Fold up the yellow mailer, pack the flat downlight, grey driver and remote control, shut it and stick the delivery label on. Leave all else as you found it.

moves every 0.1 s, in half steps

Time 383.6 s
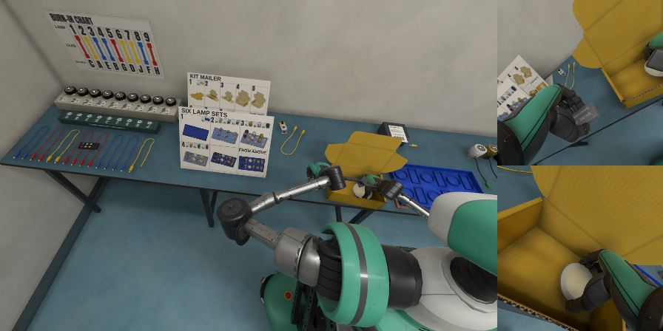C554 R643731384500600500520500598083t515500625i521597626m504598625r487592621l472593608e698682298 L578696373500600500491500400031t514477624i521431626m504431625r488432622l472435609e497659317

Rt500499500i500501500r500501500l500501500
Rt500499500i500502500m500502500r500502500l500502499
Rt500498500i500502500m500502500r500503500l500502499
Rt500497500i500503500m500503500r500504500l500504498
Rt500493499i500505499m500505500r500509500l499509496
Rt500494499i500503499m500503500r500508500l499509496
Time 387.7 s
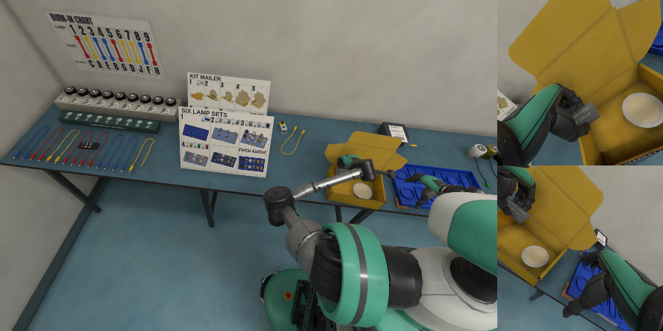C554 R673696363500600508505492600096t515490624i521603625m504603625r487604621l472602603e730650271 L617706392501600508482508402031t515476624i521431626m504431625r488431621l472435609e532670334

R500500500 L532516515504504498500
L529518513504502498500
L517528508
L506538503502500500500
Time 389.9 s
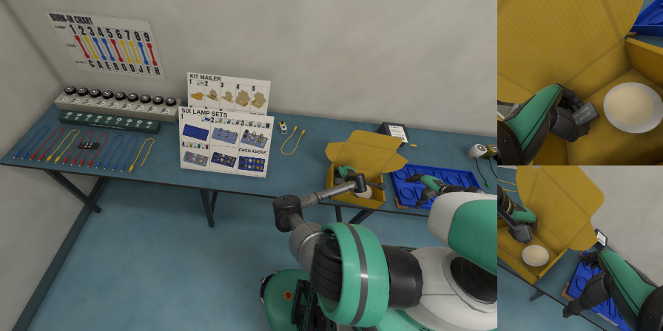C554 R673696363500600508505492600096t515490624i521603625m504603625r487604621l472602603e730650271 L623731396502599511480511403031t515476624i521430626m504431625r488431621l472435609e539677331

L500498500
hold
L500500500
hold
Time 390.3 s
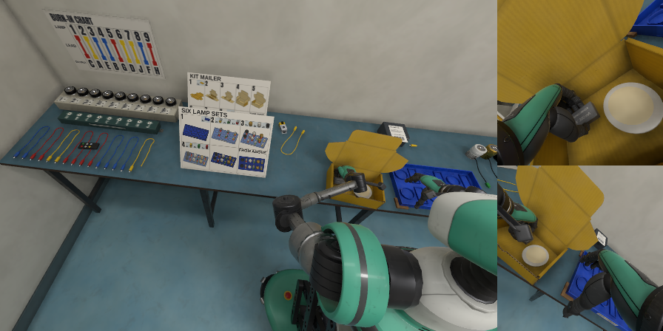C554 R673697363500600508505492600096t515490624i521603625m504603625r487604621l472602603e730650271 L623731396502599510480510403031t514476624i521431626m504431625r488431621l472435609e539677331

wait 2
Lt501490498i500506499m500503499r500501500
Lt499500500i500501500m500501500r500500501
Lt500501500i500499500m500499500r500499500l500499500
Lt500501500i500498500m500498500r500498500l500498500
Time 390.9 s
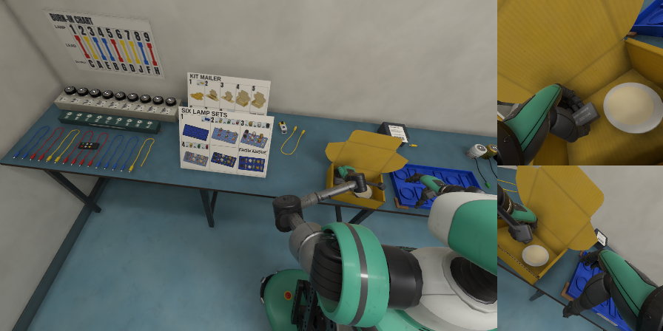C554 R673697363500600508505492600096t515490624i521603625m504603625r487604621l472602603e730650271 L623731396502599510480511403033t514478624i521430626m504430626r488430622l472435609e539677331

Lt500501500i500498500m500498500r500497499l500497500
Lt500502500i500497500m500497500r500497500l500496500
Lt500504500i500496500m500496500r500497500l500492500
Lt500502500m500495500l500491500
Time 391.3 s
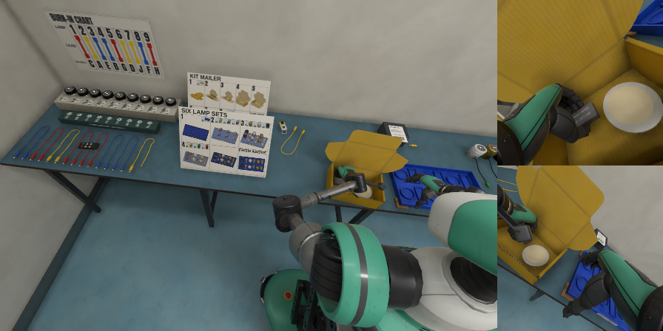C554 R673696363500600508505492600096t515490624i521603625m504603625r487604621l472602603e730650271 L623731396502599510480511403039t514480624i521426626m504427626r488427621l472429609e539677331

Lt501501500i500499499r500498500
hold
hold
Lm500499499
L500492500m500500499
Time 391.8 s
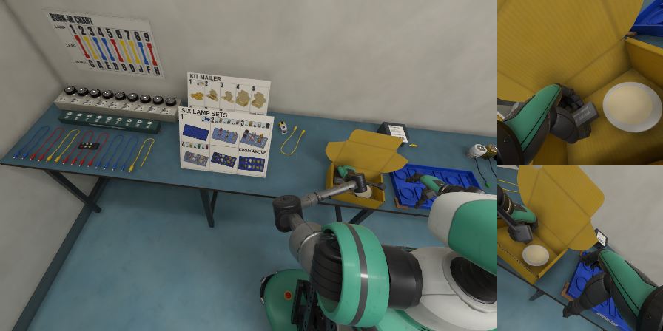C554 R673696363500600508505492600096t515490624i521603625m504603625r487604621l472602603e730650271 L623731396502599510480511403042t515481624i521425625m504423625r488425621l473423609e539677331

L500478498
L502466498
L500462498m500502500
L500458498m500502501
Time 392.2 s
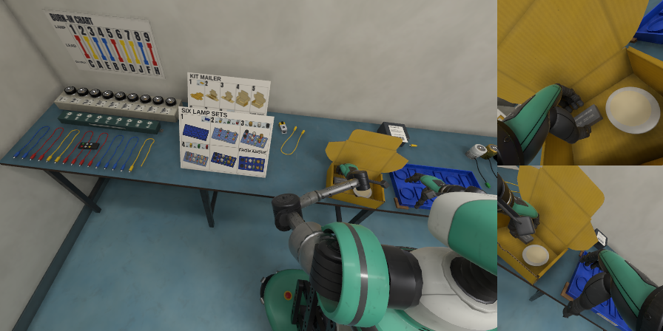C554 R673697363500600508505492600096t515490624i521603625m504603625r487604621l472602603e730650271 L624725396502599511480511403042t515481624i521425625m504424625r488425621l473423609e539676331

L497452494
L497448492
L497446494
L499444494e493480515
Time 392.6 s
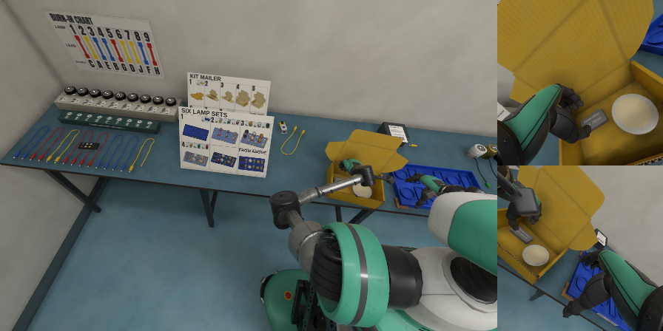C554 R673697363500600508505492600096t515490624i521603625m504603625r487604621l472602603e730650271 L623716394502599511480511403041t515481624i521425625m504425626r488425621l473423609e537674333

L499444494
L479452488
L446466479498496500500
L421478472496492500500
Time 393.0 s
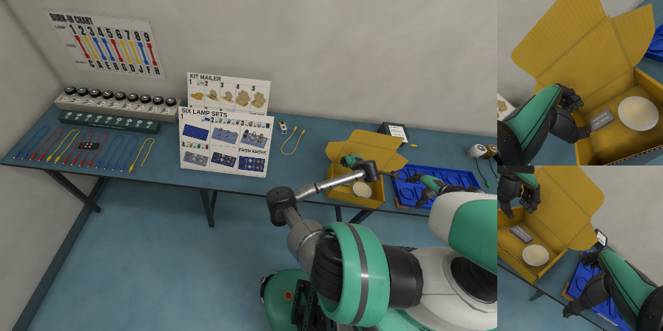C554 R673697363500600508505492600096t515490624i521603625m504603625r487604621l472602603e730650271 L618704392502599510481511402041t515481624i521425625m504425626r488425621l473423609e532671334

L412484469496492500500
L412484467496492500500
L412482465496492502500e422480468
L410482467496492502500
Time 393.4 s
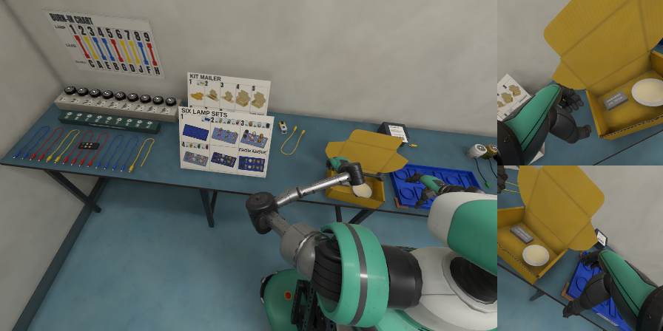C554 R673696363500600508505492600096t515490624i521603625m504603625r487604621l472602603e730650271 L602701386502600509486509401041t515481624i521425625m504425626r488425621l473423609e516669327

L411486475496494500500
L409492479
L404494485
L402496488498500502500
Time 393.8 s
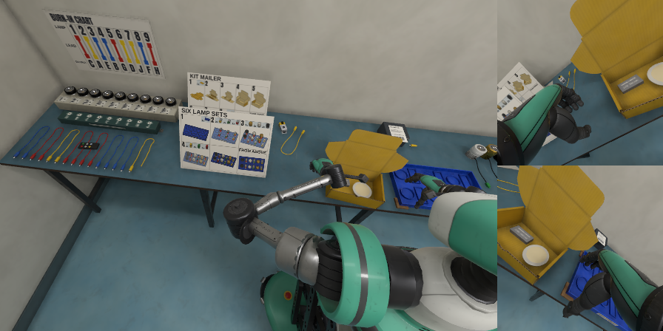C554 R673697363500600508505492600096t515490624i521603625m504603625r487604621l472602603e730650271 L580698380501600507489507401041t515481624i521425625m504425626r488425621l473423609e499662317

L402496488
L404496485496500500500
L406494487
L429494491
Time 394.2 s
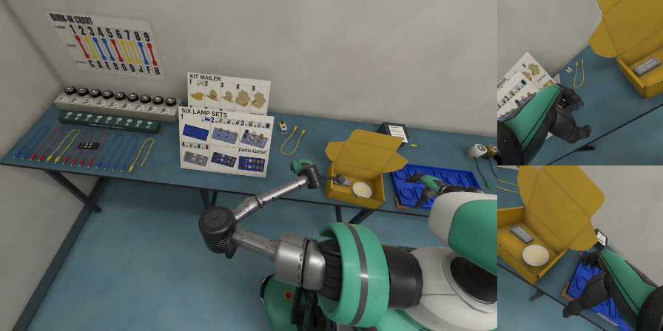C554 R673697363500600508505492600096t515490624i521603625m504603625r487604621l472602603e730650271 L560698377500600505489505401041t515481624i521425625m504425626r488425621l473423609e485647303

L465498495
hold
hold
hold
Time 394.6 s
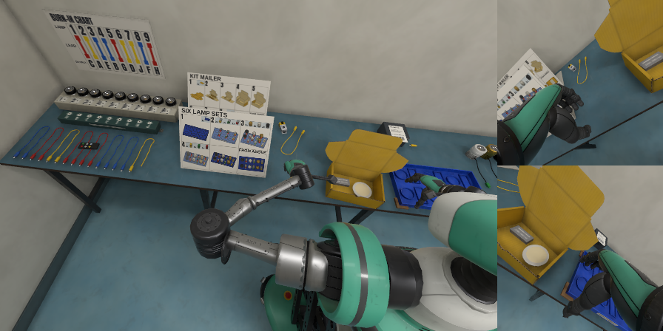C554 R673697363500600508505492600096t515490624i521603625m504603625r487604621l472602603e730650271 L555697377501600505489505401041t515481624i521425625m504425626r488425621l473423609e482643300

hold
hold
B500502500
L500498500 B500505500
B500508500
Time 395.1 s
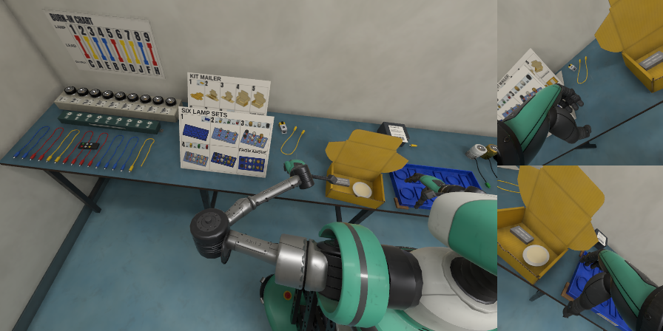C554 R673697363500600508505492600096t515490624i521603625m504603625r487604621l472602603e729650271 L555697377500600505489505401041t515481624i521425625m504425626r488425621l473423609e481643300

B500512500
B500515500
B500519500
B500522500
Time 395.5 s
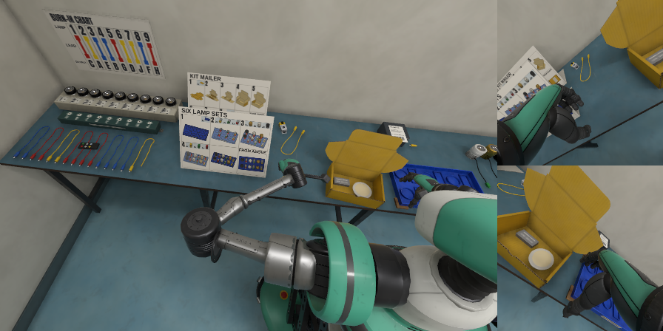C554 R666697364500600508505492600096t515490624i521603625m504603625r487604621l472602603e723650272 L549697377500600505489505401041t515481624i521425625m504425626r488425621l473423609e475643301

B500526500
B500529500
B499532500
B499535500
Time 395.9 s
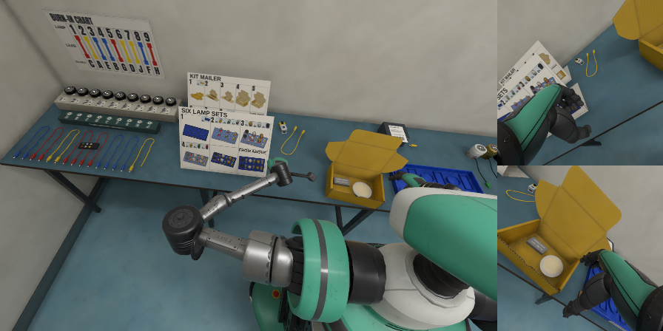C554 R654697365500600508505492600096t515490624i521603625m504603625r487604621l472602603e711650273 L537697379500600505489505401041t515481624i521425625m504425626r488425621l473423609e463643302

B500538500
B500541499
B500543499
B500546500
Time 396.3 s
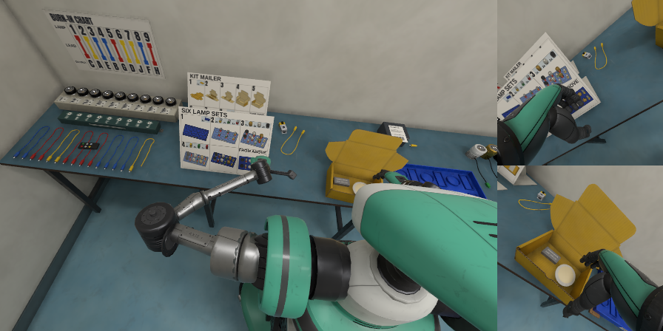C554 R637697366500600508505492600096t515490624i521603625m504603625r487604621l472602603e694650275 L520697380500600505489505401041t515481624i521425625m504425626r488425621l473423609e446643304

B500549500
B499551500
B499553500
B500555500
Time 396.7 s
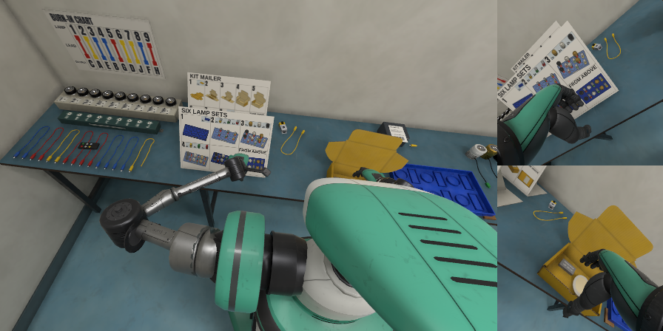C554 R616697368500600508505492600096t515490624i521603625m504603625r487604621l472602603e673650277 L498697382500600505489505401041t515481624i521425625m504425626r488425621l473423609e425643306

B500557500
B500558500
B499560499
B499561499
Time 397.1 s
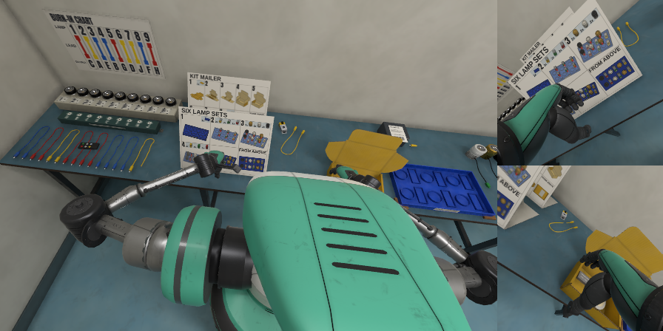C554 R595697370500600508505492600096t515490624i521603625m504603625r487604621l472602603e648650279 L477697385500600505489505401041t515481624i521425625m504425626r488425621l473423609e401643308

B499562500
B500563500
B500564500
B500565500
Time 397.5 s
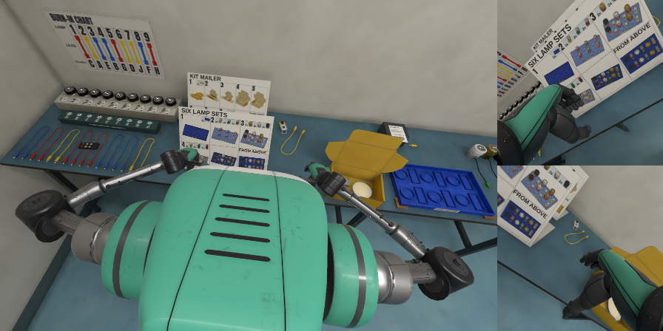C554 R565696373500600508506492600096t515490624i521603625m504603625r487604621l472602603e622650281 L447697387500600505489505401041t515481624i521425625m504425626r488425621l473423609e374643311

B500565500
B499565500
B499565500
B500564499
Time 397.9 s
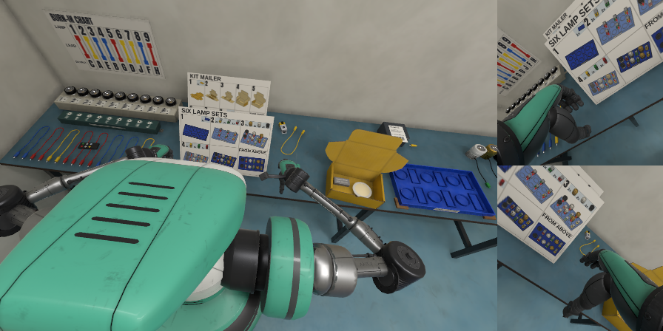C554 R541697376500600508505492600096t515490624i521603625m504603625r487604621l472602603e594650284 L423697390500600505489505401041t515481624i521425625m504425626r488425621l473423609e346643314

B500564499
B499563500
B499563500
B500562500
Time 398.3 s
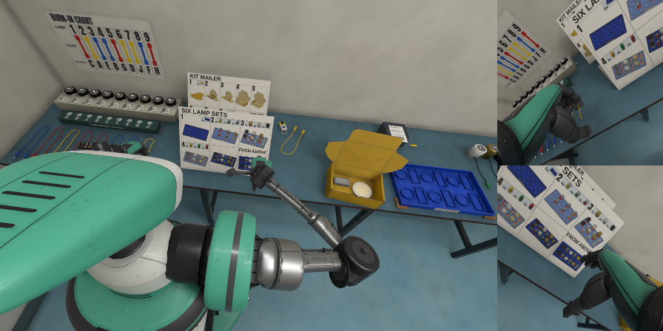C554 R511697378500600508506492600096t515490624i521603625m504603625r487604621l472602603e567650287 L393697393500600505489505401041t515481624i521425625m504425626r488425621l473423609e320643317

B500561500
B500558500
B499557500
B499556500
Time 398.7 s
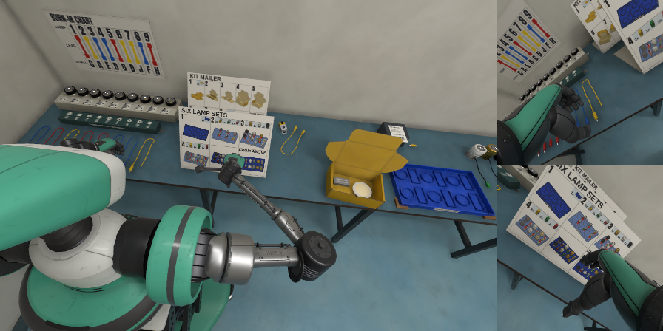C554 R486697381500600508506492600096t515490624i521603625m504603625r487604621l472602603e542650289 L368697395501600505489505401041t515481624i521425625m504425626r488425621l473423609e295643319

B500554499
B500551499
B500549500
B500547500
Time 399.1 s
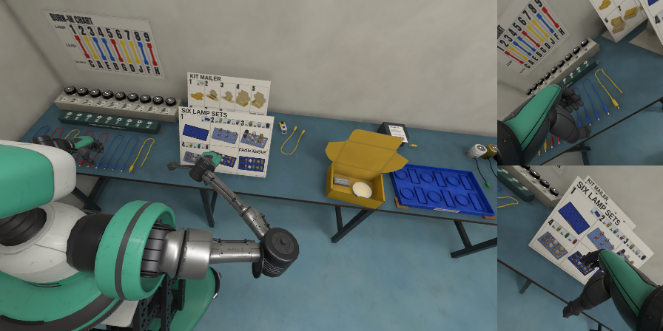C554 R464696383501600508506492599096t515490624i521603625m504603625r487604621l472602603e520650291 L346697398501600505489505401041t515481624i521425625m504425626r488425621l473423609e273643321

B500544500
B499541500
B499539500
B500536500
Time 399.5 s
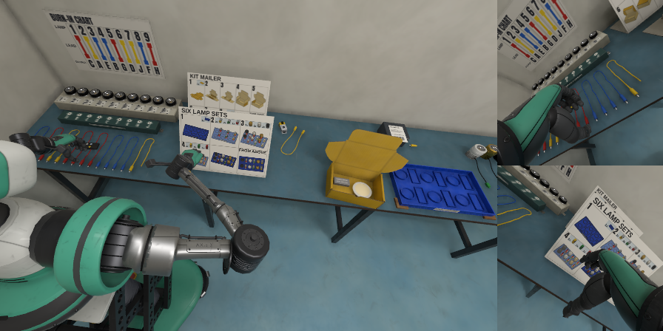C554 R446696385500600508506492599096t515490624i521603625m504603625r487604621l472602603e503650293 L328697399501600505489505401041t515481624i521425625m504425626r488425621l473423609e255643323

B500533500
B500530500
B500527500
B500523500
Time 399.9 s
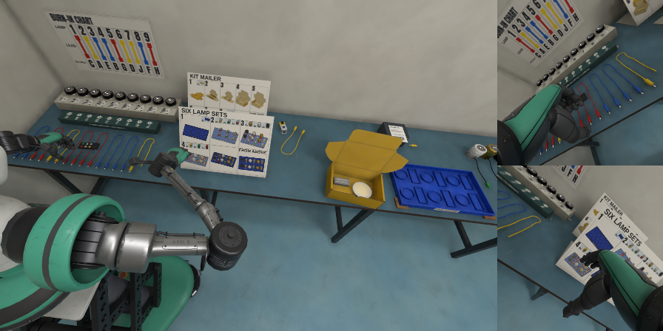C554 R433696386501600508506492599096t515490624i521603625m504603625r487604621l472602603e490650294 L315697401501600505489505401041t515481624i521425625m504425626r488425621l473423609e242643325

B500520500
B500516500
B500513500
B500509500
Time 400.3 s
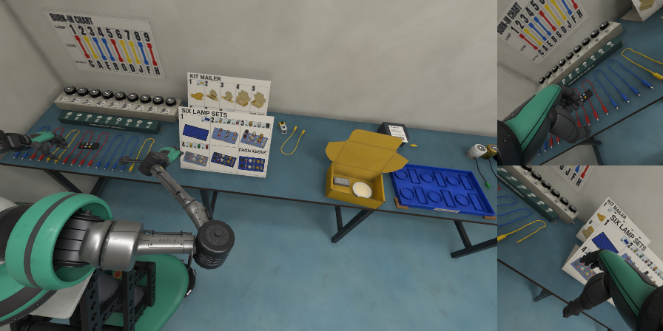C554 R426696387501600508506492599096t515490624i521603625m504603625r487604621l472602603e483650295 L308697402501600505489505401041t515481624i521425625m504425626r488425621l473423609e235643325

B500506500
hold
hold
hold
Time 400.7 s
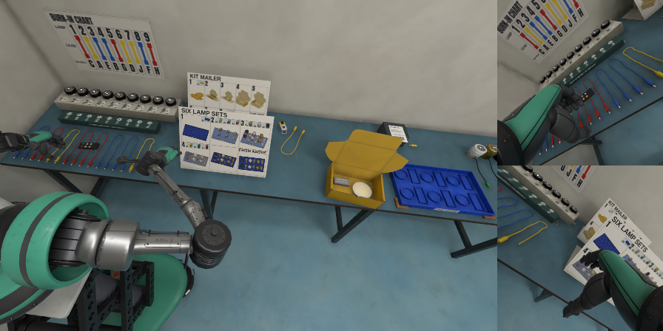C554 R424696387501600508506492599096t515490624i521603625m504603625r487604621l472602603e481650295 L307697402501600505489505401041t515481624i521425625m504425626r488425621l473423609e233643326

L497512528498498500500t500505500i500495500m500494500r500495500l500494500
L492528557498496500500
L489534572498496500500
L491534571498496500500t500502500
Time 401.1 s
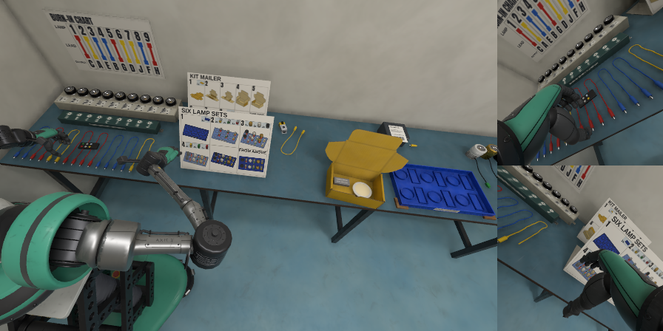C554 R425696387500600508506492599096t515490624i521603625m504603625r487604621l472602603e481650295 L306701409500600504490504401050t515485624i521420625m504420626r488420621l473418609e237649330

L494532573498494500500
L496532573
L495536569500496500500
L495544563500494500500
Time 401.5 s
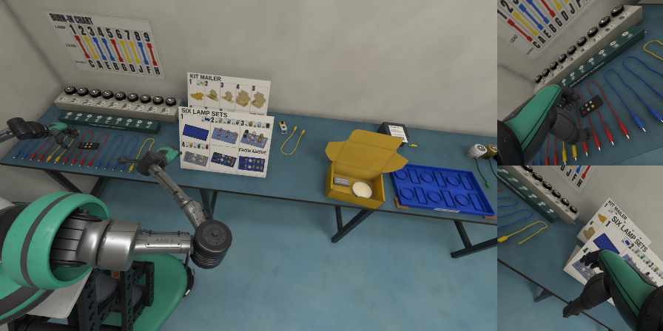C554 R425696387500600508506492599096t515490624i521603625m504603625r487604621l472602603e481650295 L305709426500600501494501400052t515486624i521420625m504419626r488420621l473417609e245658338

L496552559500494500500
L498560553
L499562548500498500500
L499556544500496500500
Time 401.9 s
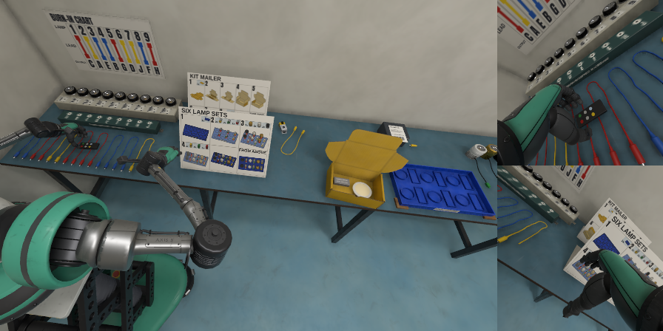C554 R425696387500600508506492599096t515490624i521603625m504603625r487604621l472602603e481650295 L304721437500600500496500400052t515486624i521420625m504419626r488420621l473417609e253664344

L497534530
hold
hold
hold
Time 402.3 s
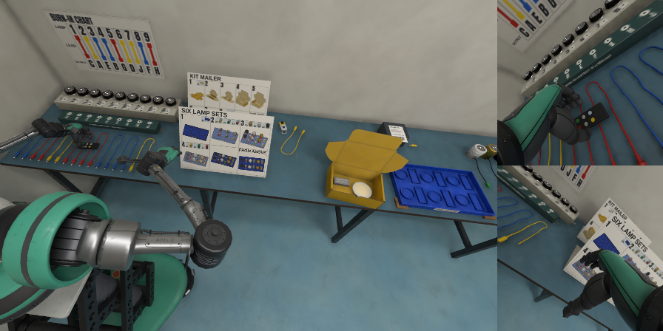C554 R425697387500600508506492599096t515490624i521603625m504603625r487604621l472602603e481650295 L304726441500600500498500400052t515486624i521420625m504419626r488420621l473417609e256666346

hold
hold
L504512504498500502500
L507526505e513504511
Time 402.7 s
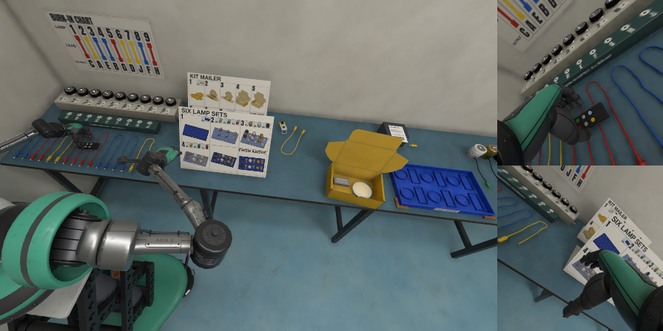C554 R425696387500600508506492599096t515490624i521603625m504603625r487604621l472602603e481650295 L304727441500600500498500400052t515486624i521420625m504419626r488420621l473417609e257666346

L505530506
L502526502
L502516500
hold
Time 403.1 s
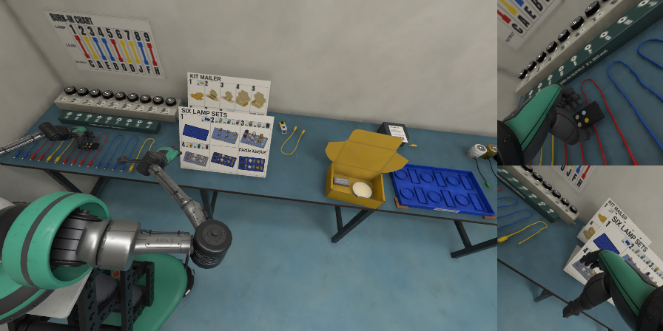C554 R425697387500600508506492599096t515490624i521603625m504603625r487604621l472602603e481650295 L305732442499600499498499400052t515486624i521420625m504419626r488420621l473417609e259668347

hold
hold
hold
L498504498502498500500
L498508498
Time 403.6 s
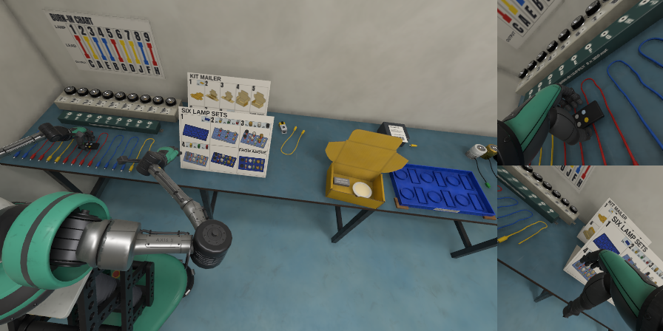C554 R425697387500600508506492599096t515490624i521603625m504603625r487604621l472602603e481650295 L305733442499600500499500400052t515486624i521420625m504419626r488420621l473417609e259668347

L498508498
L500506498500500498500
hold
L500500500500500500500m500501500
hold
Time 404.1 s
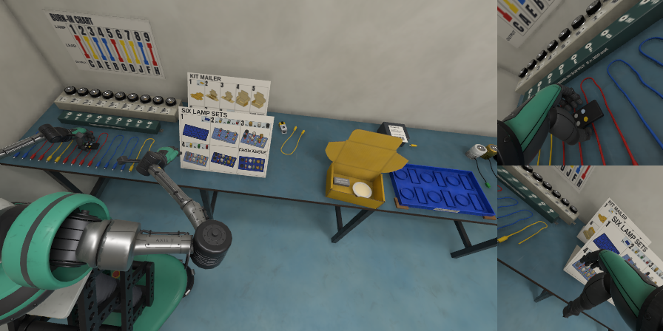C554 R425697387500600508506492599096t515490624i521603625m504603625r487604621l472602603e481650295 L305733442500600501499501400052t515486624i521420625m504420625r488420621l473417609e259668346

hold
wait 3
Lt500496500i500504500m500505500r500504500l500503500
Lt500490500i500510500m500510500r500510500l500509500
Lt500488500i500512500m500512500r500512500l500511500
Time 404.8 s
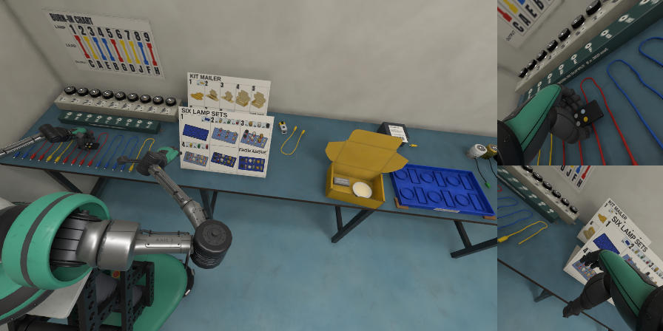C554 R425696387500600508506492599096t515490624i521603625m504603625r487604621l472602603e481650295 L305733442500600501499501400044t515483624i521424625m504425625r488424621l473421609e259668346

Lt500489500i500511500m500512500r500512500l500511500
Lt500499500i500499500m500500499r500504500l500506500
Lt500491498i500501499m500500499r500501500
Lt501483496i500504498m500501498r500501500
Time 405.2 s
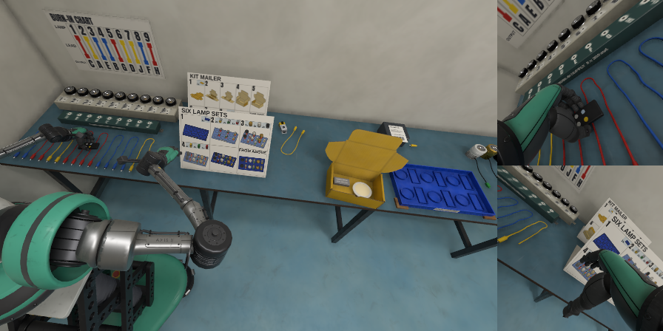C554 R425696387500600508506492599096t515490624i521603625m504603625r487604621l472602603e481650295 L305733442500600501499501400037t516480625i521428625m504429625r487431622l473431609e259668346

Lt501481496i500508499m500504499
Lt500482496i500510498m501506498r500503499
L500500500i500511498l500502500
hold
Lt499483496m500506499
hold
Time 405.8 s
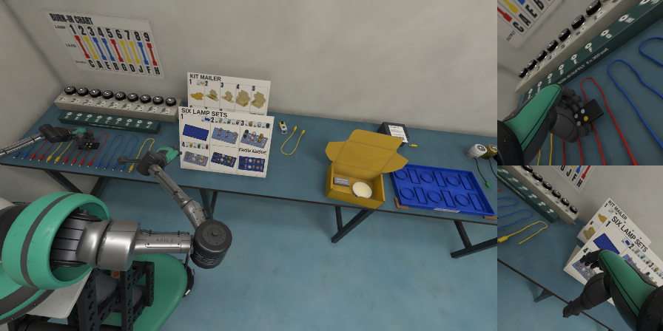C554 R425696387500600508506492599096t515490624i521603625m504603625r487604621l472602603e481650295 L305733442500600501499501400035t516479624i521429625m504429625r487431622l473433610e259668346

L500496500
L500490500
L500482500
L500480500
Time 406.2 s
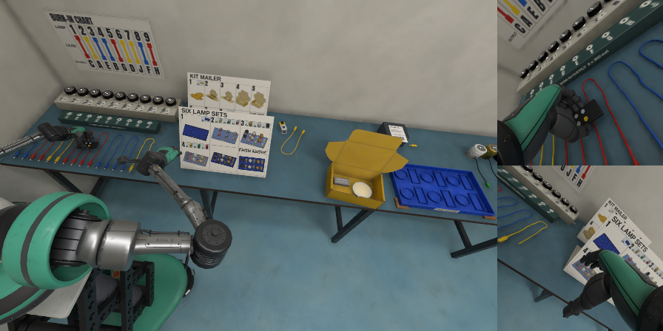C554 R425697387500600508506492599096t515490624i521603625m504603625r487604621l472602603e481650295 L305731442500600501499501400035t516479624i521429625m504430626r487431622l473433610e258668346

L502476500
L500470500
L498462500
L498460500
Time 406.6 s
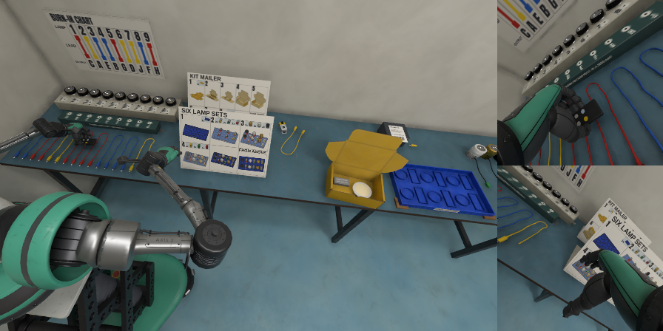C554 R425697387500600508506492599096t515490624i521603625m504603625r487604621l472602603e481650295 L304724442500600501499501400035t516479624i521429625m504430626r487431622l473433610e257666346

L500464500
L500480500
hold
hold
L500498500
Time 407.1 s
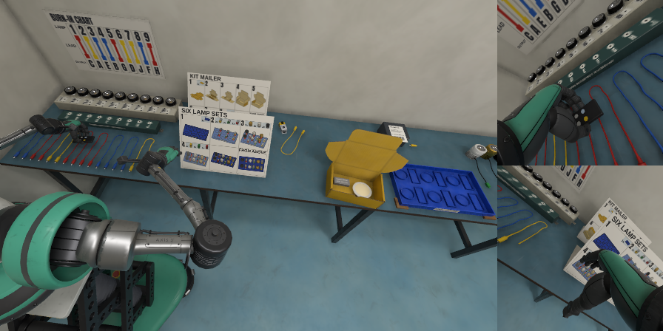C554 R425697387500600508506492599096t515490624i521603625m504603625r487604621l472602603e481650295 L304721442500600501499501400035t516479624i521429625m504430626r487431622l473433610e256664347

hold
hold
Lt498482496i500509498r501503499
hold
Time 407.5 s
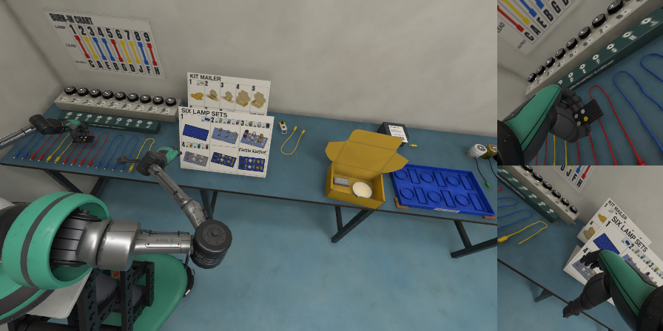C554 R425696387500600508506492599096t515490624i521603625m504603625r487604621l472602603e481650295 L304721442500600501499501400035t515479624i521429625m504429626r488431622l473433610e256664347

L505498491
L515490470500502500500
L525484451498504500500
L528480445498504500500t501483496r500501500
